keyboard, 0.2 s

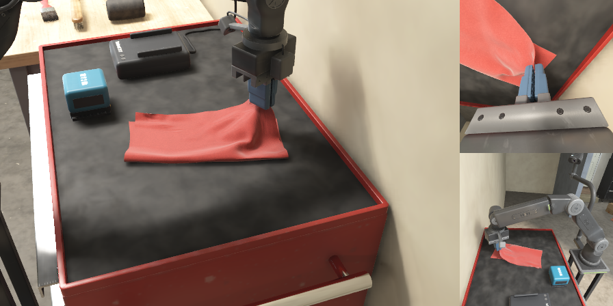R 52 470 732, 0 100 0, 69 0 72, 2. Camera 1493, 0 63 78, 100 1 0

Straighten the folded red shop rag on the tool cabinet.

> d5 f19 w7 z3
